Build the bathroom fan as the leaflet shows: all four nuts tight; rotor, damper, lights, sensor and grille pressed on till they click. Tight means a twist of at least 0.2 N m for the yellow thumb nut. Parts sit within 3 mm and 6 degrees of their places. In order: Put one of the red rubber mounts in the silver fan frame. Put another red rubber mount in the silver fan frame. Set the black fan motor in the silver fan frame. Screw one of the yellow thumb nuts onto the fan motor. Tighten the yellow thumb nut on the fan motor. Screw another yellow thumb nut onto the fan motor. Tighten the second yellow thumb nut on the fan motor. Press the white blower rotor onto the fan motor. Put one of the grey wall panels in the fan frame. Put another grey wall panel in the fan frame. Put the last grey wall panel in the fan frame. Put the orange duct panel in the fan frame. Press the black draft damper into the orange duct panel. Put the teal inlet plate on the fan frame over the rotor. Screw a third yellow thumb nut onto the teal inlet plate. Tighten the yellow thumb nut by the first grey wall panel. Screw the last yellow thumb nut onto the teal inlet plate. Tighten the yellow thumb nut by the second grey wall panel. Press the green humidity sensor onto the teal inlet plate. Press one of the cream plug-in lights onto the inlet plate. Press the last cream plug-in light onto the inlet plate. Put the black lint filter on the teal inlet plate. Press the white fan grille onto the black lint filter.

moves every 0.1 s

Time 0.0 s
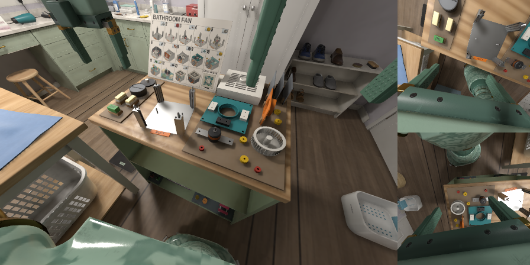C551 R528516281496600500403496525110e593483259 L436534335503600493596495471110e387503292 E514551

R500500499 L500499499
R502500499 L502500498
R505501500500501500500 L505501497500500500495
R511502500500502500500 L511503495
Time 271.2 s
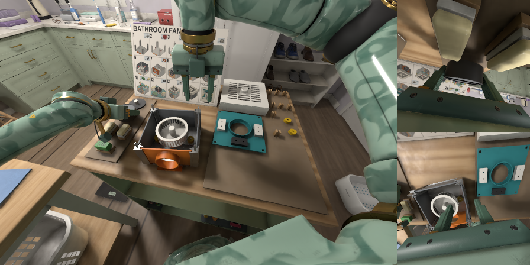C550 R497553329505600501600495494050e568512319 L425583355506562578401494513077e379550253 E483550

L500465498500499500500
L500471497499495495500
L501482496498490490500
L501489496498488487500
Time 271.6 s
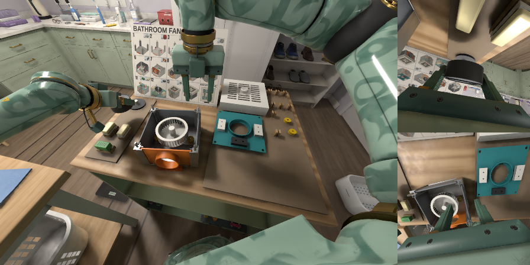C550 R497553329505600501600495494050e568512319 L425570354505562578400501505077e378545253 E483550

L501491495498487487500
L500491494498487487500
L500490494498487486500
L500490494498487486500
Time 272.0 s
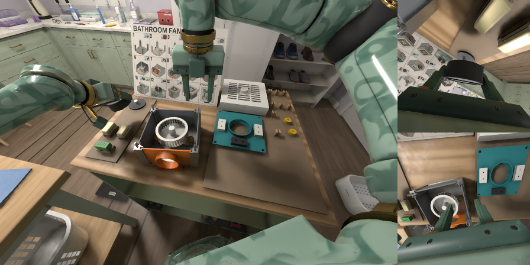C550 R497553329505600501600495494050e568512319 L424566352503564577403521486077e377544252 E483550

L501491494497487486500
L501491494497487487500
L501491494498487487500
L502492493498487486500
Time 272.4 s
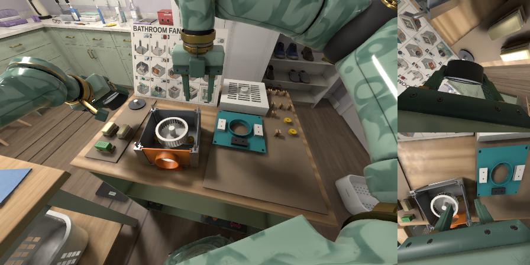C550 R497553329505600501600495494050e568512319 L423564350501566575412537469077e376543252 E483550

L502494493498487486500
L501495493498487487500
L501496494497487487500
L501496494497486487500
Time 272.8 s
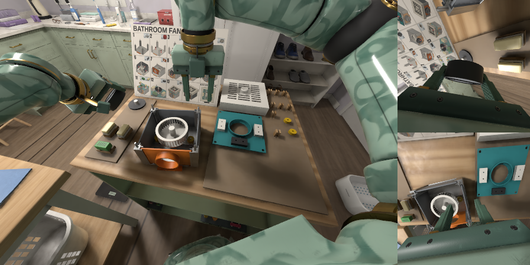C550 R497553329505600501600495494050e568512319 L422562346500569573431553450077e376542251 E483550

L501496494498486487500
L501497493498487487500
L501498493498487486500
L501498493498487487500
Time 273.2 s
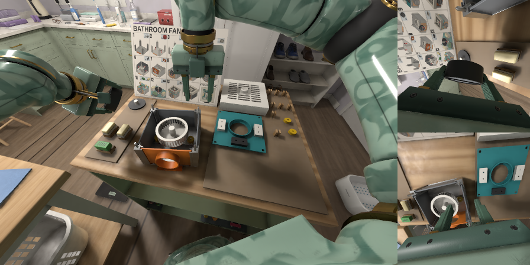C550 R497553329505600501600495494050e568512319 L422562343500571570454563437077e375542250 E483550

L501498493498486487500
L502497493498487487500
L502497493498487487500
L501498493498486487500
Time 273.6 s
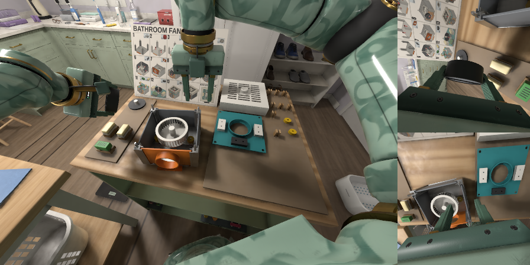C550 R497553329505600501600495494050e568512319 L422562340500573568481567428077e375542250 E483550

L501499493498486487500
L501499493498486487500
L502499493498486487500
L502499493498487487500
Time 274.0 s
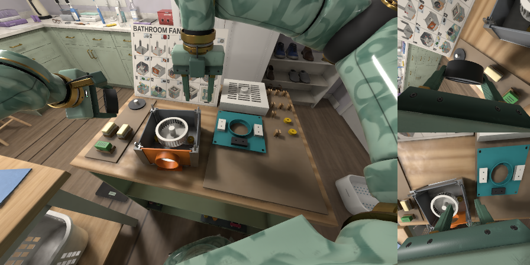C550 R497553329505600501600495494050e568512319 L423562336500575566509566425077e374542249 E483550

L501499493498487487500
L501500493498486487500
L502500493498486487500
L503500493498486487500
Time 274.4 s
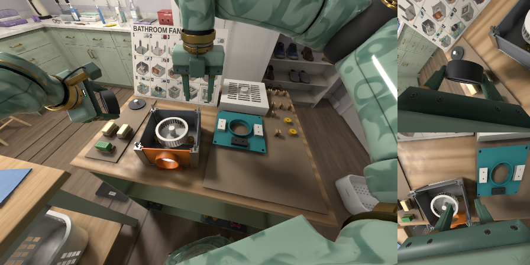C550 R497553329505600501600495494050e568512319 L424563333502576564536560428077e374542248 E483550

L502499493498486487500
L502499492498486487500
L501500492498486487500
L501500493498486487500
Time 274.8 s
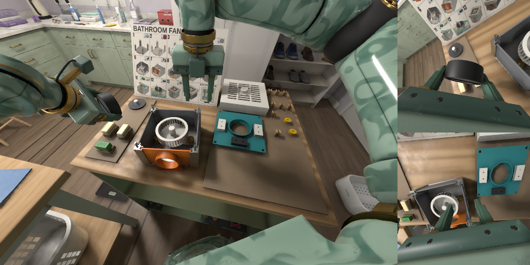C550 R497553329505600501600495494050e568512319 L425564329503578563561548437077e373542247 E483550

L501500494498486487500
L501500494498486487500
L501500494499486488500
L501501494499486488500
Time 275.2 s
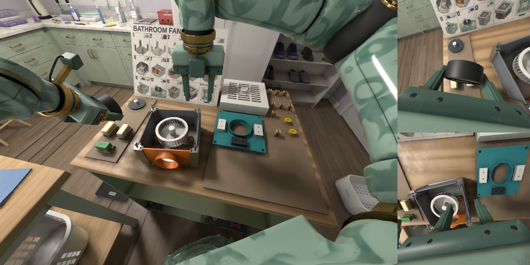C550 R497553329505600501600495494050e568512319 L426565326505579562579535449077e373541246 E483550

L501501494498486488500
L501501494498486487500
L501500495498486487500
L501500495498487488500
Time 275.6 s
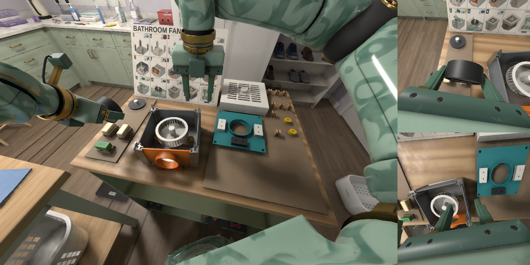C550 R497553329505600501600495494050e568512319 L427566323507579561592518466077e372542245 E483550

L502500495499488489500
L502500495499490491500
L501500496499492493500
L500500497499494495500
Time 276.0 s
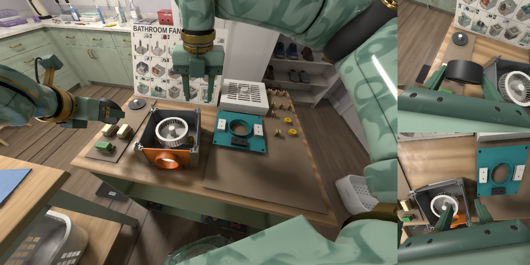C550 R497553329505600501600495494050e568512319 L429566321509579561599502483077e372541245 E483550

L500500498500496497500
hold
hold
B499500500
